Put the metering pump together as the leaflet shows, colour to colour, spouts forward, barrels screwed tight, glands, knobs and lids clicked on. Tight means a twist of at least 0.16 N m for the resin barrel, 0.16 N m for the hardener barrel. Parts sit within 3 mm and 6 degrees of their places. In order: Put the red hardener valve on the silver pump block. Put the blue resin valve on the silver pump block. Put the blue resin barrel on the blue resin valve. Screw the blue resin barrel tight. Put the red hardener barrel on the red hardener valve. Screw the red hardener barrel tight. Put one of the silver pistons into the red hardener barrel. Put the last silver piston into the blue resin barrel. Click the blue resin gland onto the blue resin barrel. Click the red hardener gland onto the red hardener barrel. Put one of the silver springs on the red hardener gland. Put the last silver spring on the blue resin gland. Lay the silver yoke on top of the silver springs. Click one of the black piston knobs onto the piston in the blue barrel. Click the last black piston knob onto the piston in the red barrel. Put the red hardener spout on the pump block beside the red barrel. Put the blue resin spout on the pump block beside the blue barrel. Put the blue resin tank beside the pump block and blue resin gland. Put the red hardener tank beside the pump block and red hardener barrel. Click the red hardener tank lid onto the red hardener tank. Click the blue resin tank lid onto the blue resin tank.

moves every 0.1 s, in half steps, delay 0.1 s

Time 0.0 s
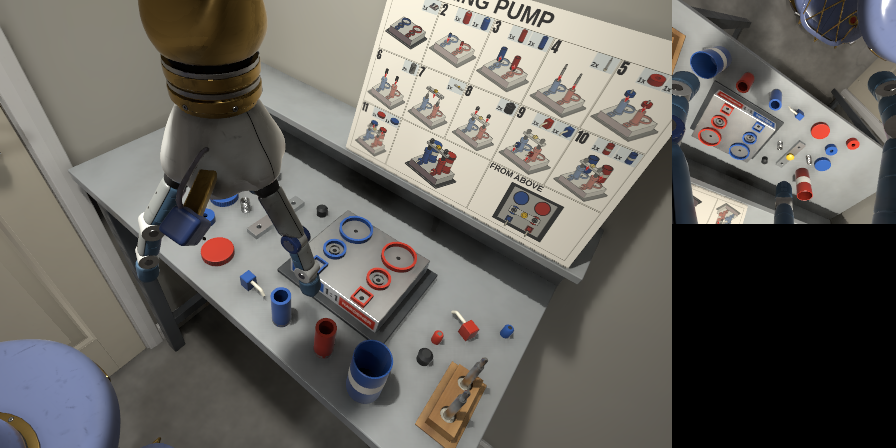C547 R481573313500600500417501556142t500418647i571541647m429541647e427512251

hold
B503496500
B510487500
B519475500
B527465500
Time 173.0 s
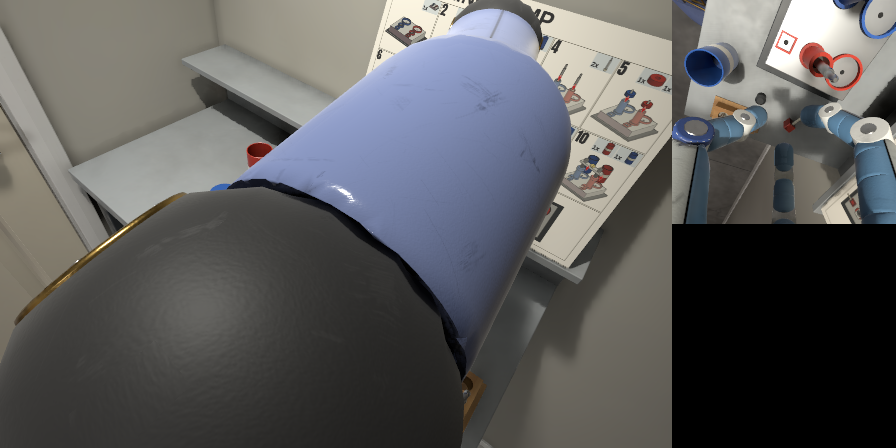C547 R534595330500600501569499572034t500475647i522512647m478512647e494525260

R531514422
R532514420
R532514420
R532516420
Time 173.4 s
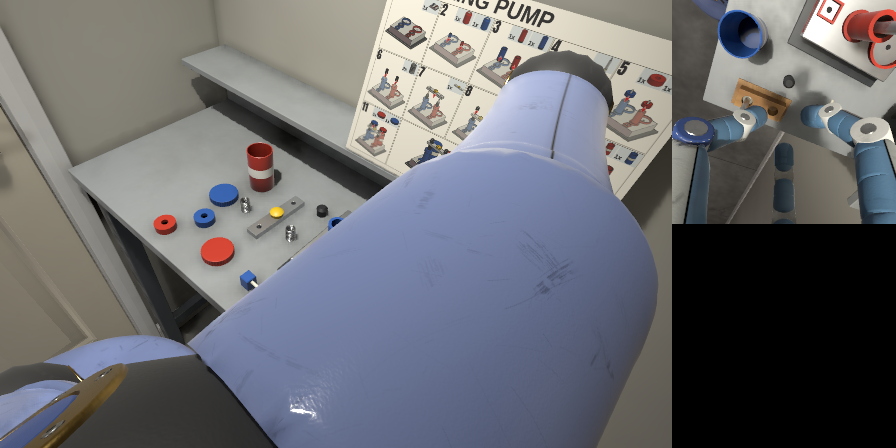C547 R541598313500600501569499572034t500475647i522512647m478512647e492527250

R527526423
R524538431
R519552450498500500500
R512558469e517526480
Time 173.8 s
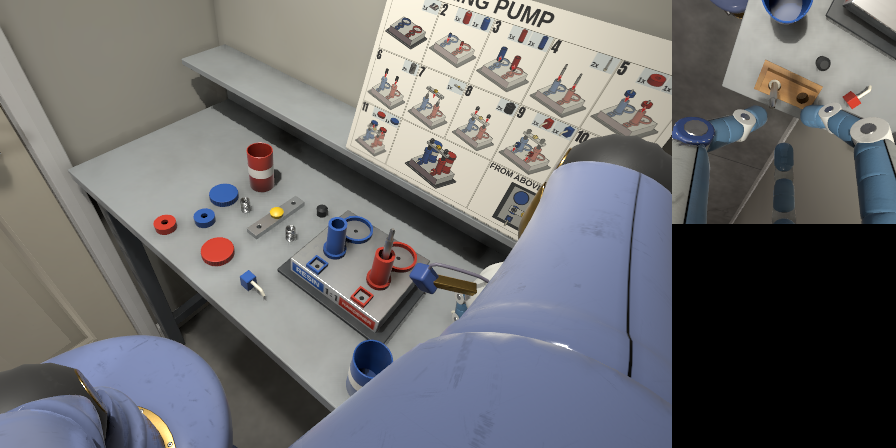C547 R547605298500600501570500572034t500475647i522512647m478512647e490530241

R506556487498500500500
R501546494
R498532500
R500518500500500500500
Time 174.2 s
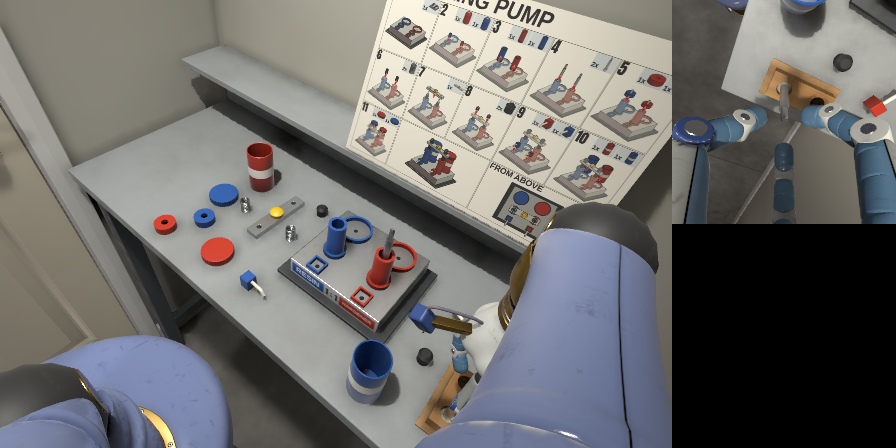C547 R548616295499600500569501572034t500475647i522512647m478512647e494534238

R500508500
hold
hold
hold
R500506500t500502500i499500500m501499500
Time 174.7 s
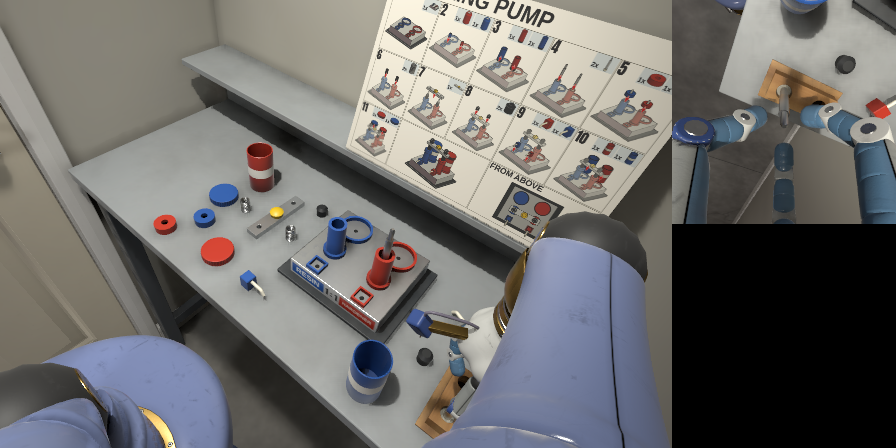C547 R548618295499600500569501572034t500475647i522512647m478512647e494535238

R500514500t500504498i495498498m506497498
R500522500t500502500i498499500m502499500
R500528500t500502499i497499499m503498499
R500530500t500506498i493496497m507496497
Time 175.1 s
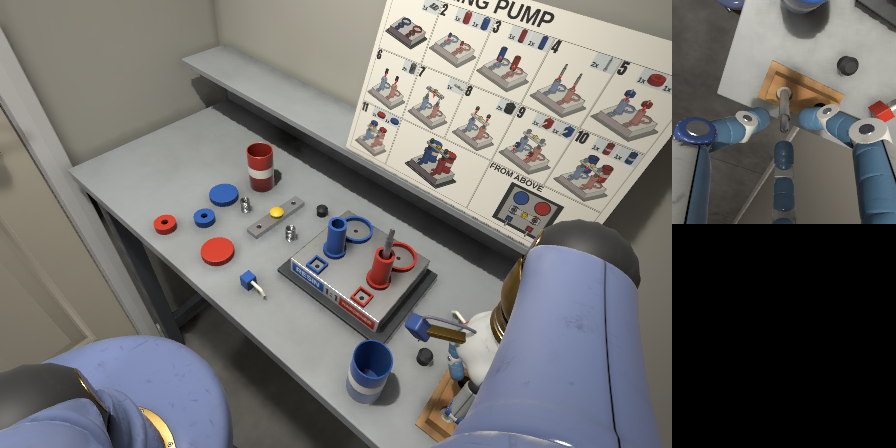C547 R548620295499600500569501572028t500478646i519511646m482511646e495536238

R500528500t500499500i500500501m501500500
R500524500t500504499i495497498m505497498
R500518500t500498502i503501502m497502502
R500512500t500502500i497498499m502498499
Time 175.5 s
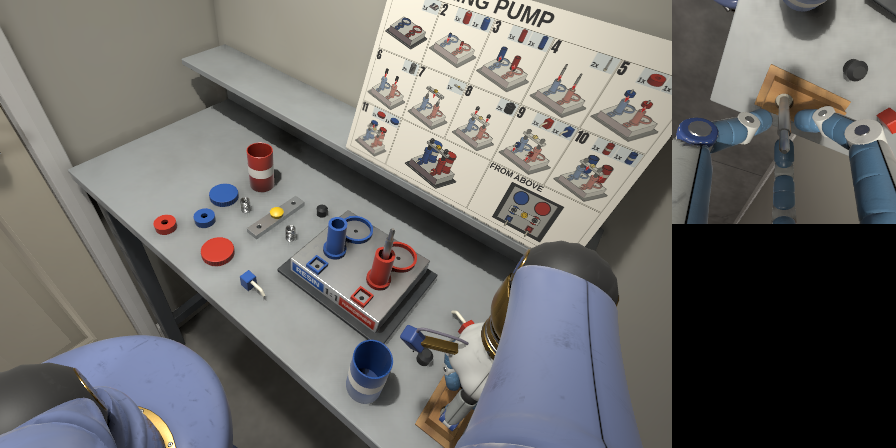C547 R548627295499600500569501572022t500480645i516510645m485509645e497538237

R502506500t500498501i503502502m497502502
R502502500i502501501
R500500500
hold
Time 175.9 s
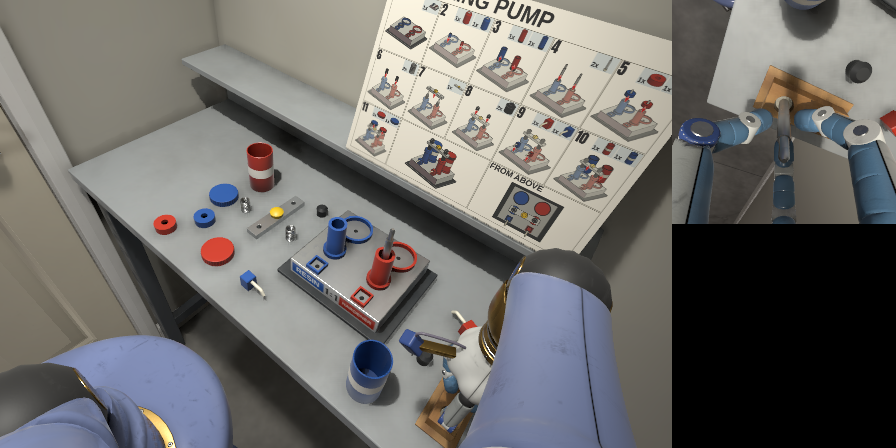C547 R549628295499600500569501572024t500480646i517510646m483510646e498539237

hold
R500500500t500502500i498499500m502498500
Rt500504500i496498500m504497500
hold
Rt500504500i496498500m505497500
Rt500504500i496498500m505498500
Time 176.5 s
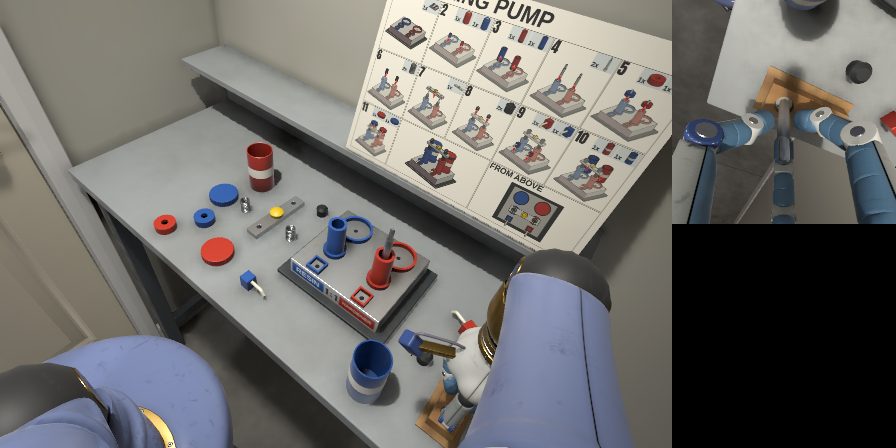C547 R548628295499600500569501572018t500483646i515508646m486508647e498539237

Rt500504500i496498500m505498500
Rt500504500i496498500m505497499
Rt500504500i496498500m505497499
Rt500502499i497498498m504497498
Rt500506496i491494494m510494494
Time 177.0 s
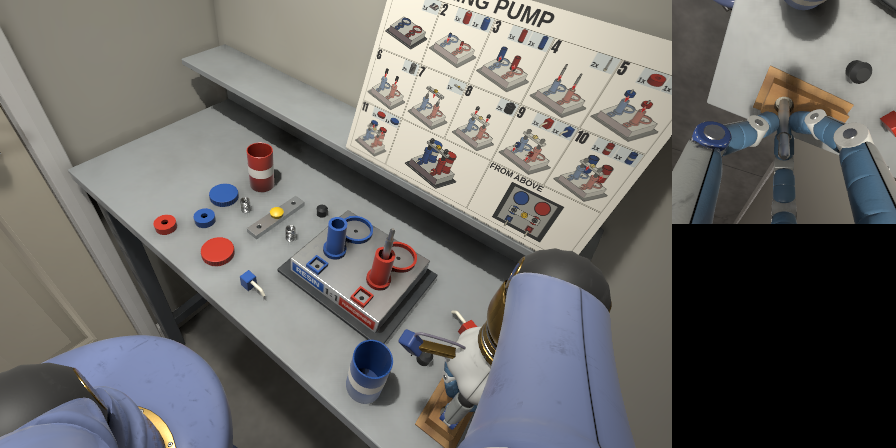C547 R548628295499600500569501572009t500487647i511507647m490506647e498539237

Rt500511494i485491490m515491490
Rt500512493i484491490m516491489
hold
Ri485492491
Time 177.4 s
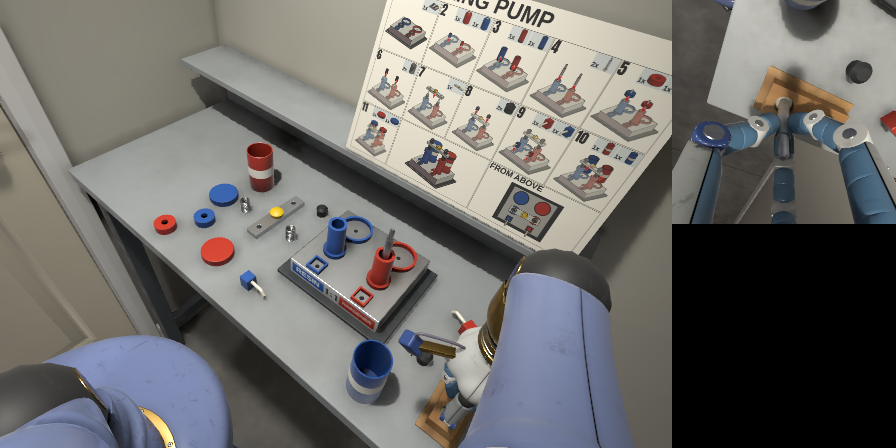C547 R548628295499600500569501572007t500488646i510506646m492505646e498539237

hold
hold
R500496500
R500490500
R500486500
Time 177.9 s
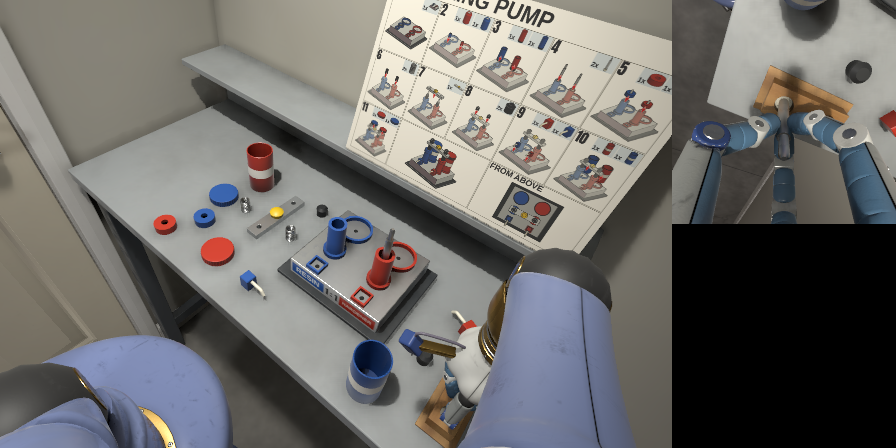C547 R548628295499600500569501572007t500488645i510506646m492505646e498539237

R500482500
R500476500
R500474500
R500470500
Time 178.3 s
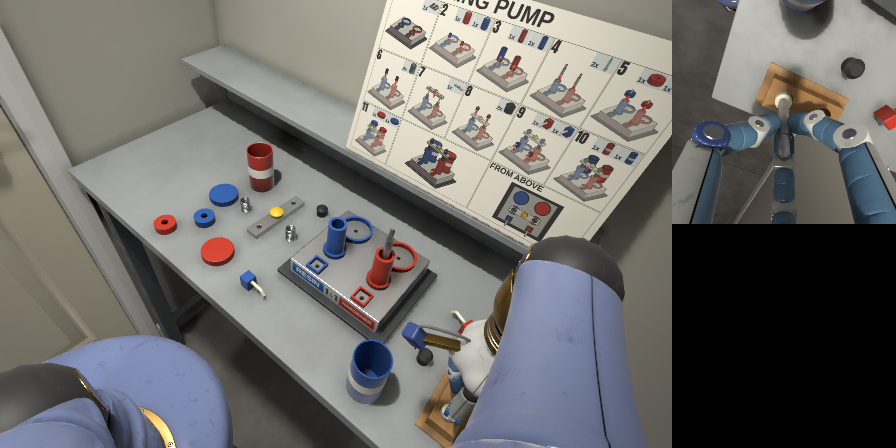C547 R548624295499600500569501572007t500488645i510506646m492505646e496537238

R500468500
R500474500
R500480500
R500474500
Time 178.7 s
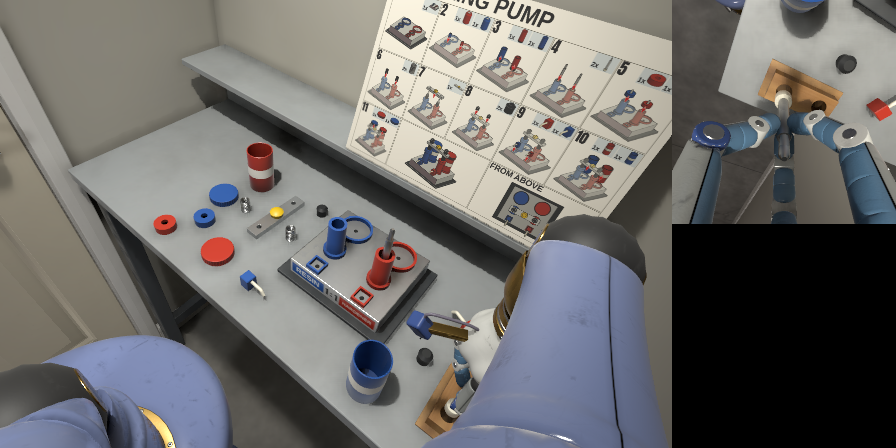C547 R549618295499600500569500572007t500488645i510506646m492505646e494535238

R500460500
R500446500
R498434502
R491426509
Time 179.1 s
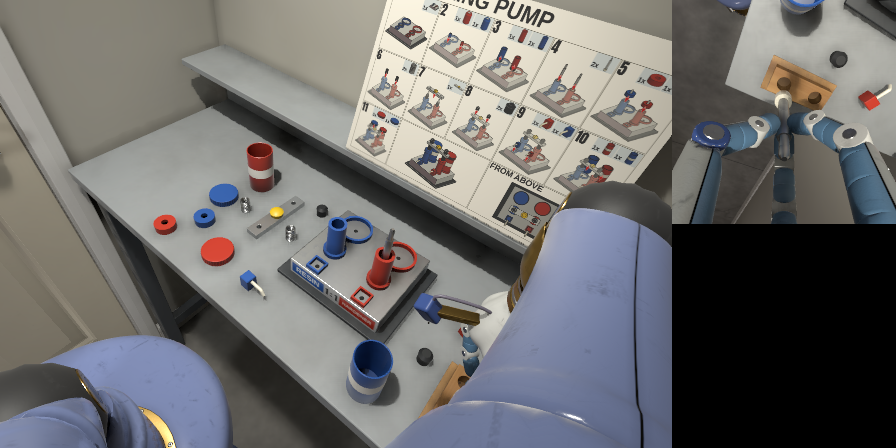C547 R548608295499600500569500572007t500488645i510506646m492505646e492533238

R479426519
R463440533
R451458544
R442476552e481478518
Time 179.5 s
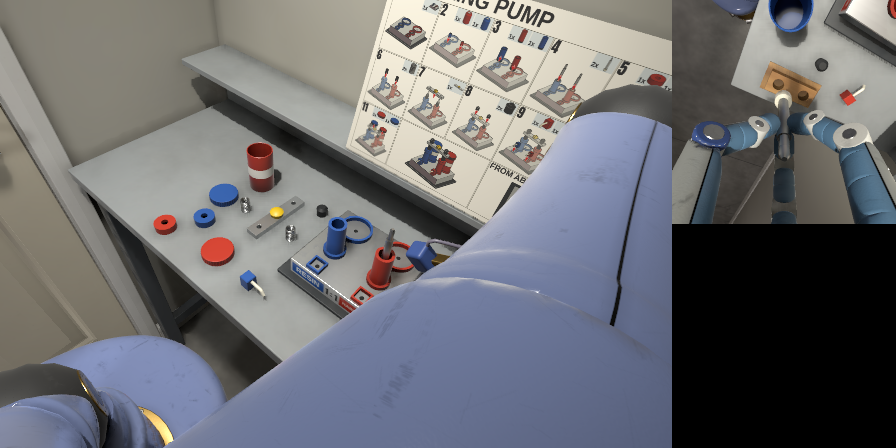C547 R543594300500600500569500572006t500488645i510506646m492505646e486527242

R438490556
R436498556i485491491m514491491
R434500555
R434498555
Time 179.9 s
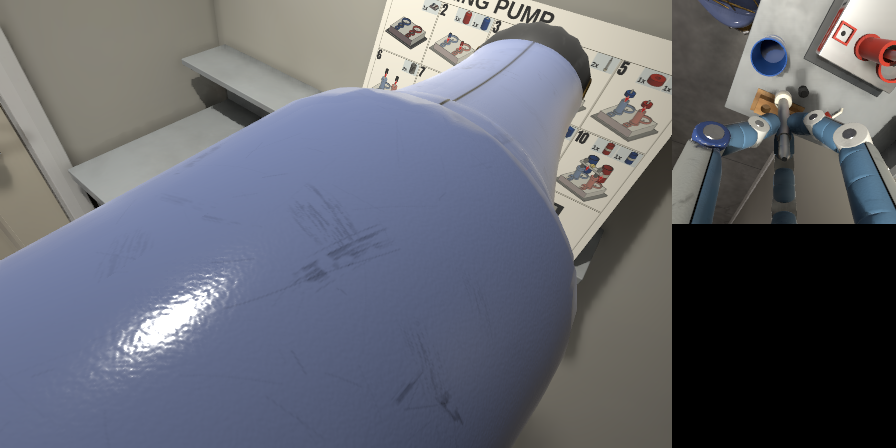C547 R529592312500600499569501572006t500488645i510506646m492505646e482522246

R436498556e488486525
R437498558
R439498560
R446498565
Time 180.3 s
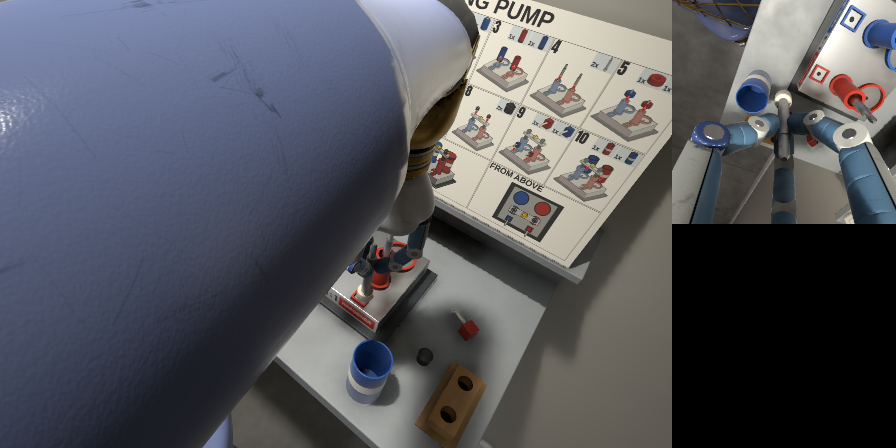C547 R515592323500600499569501572006t500488645i510506646m492505646e478518252

R457498573e505490551
R475500579
R488502583
R502500585
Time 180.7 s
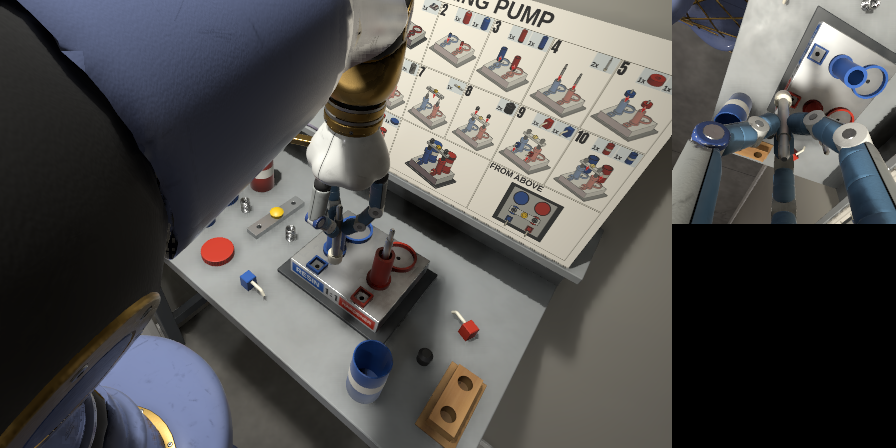C547 R507592339499600499569501572006t500488645i510506646m492505646e478515263

R513500583
R515502577
R514506571
R509516550
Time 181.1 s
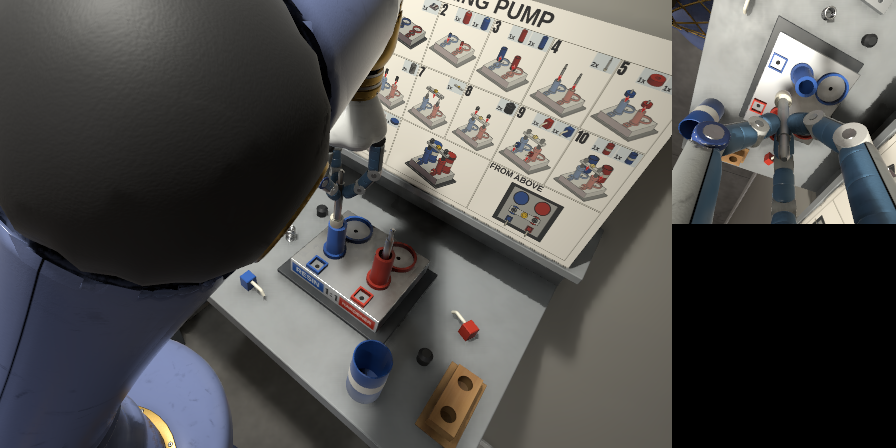C547 R509592356499600499569502572006t500488645i510506646m492505646e486519278

R506526529
R505524511i486490490m514492491
R501518504
hold
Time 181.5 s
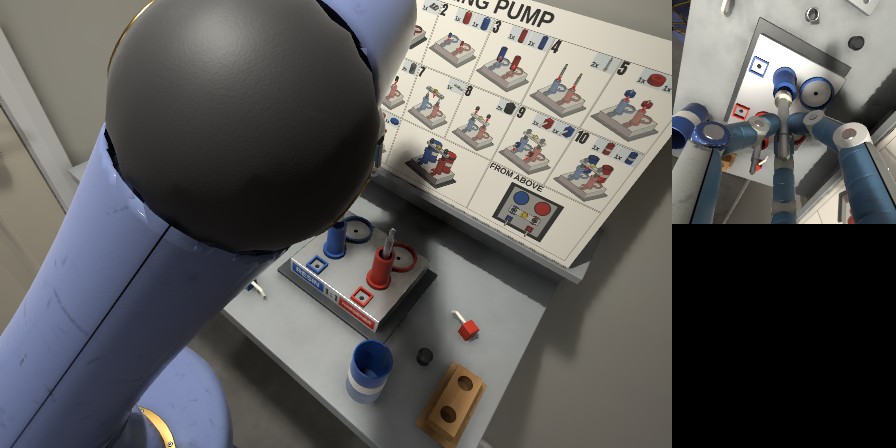C547 R510597362499600499569501572006t500488645i510505646m492505646e491522284

hold
hold
R502502500
R504504499
R506506499502500502500
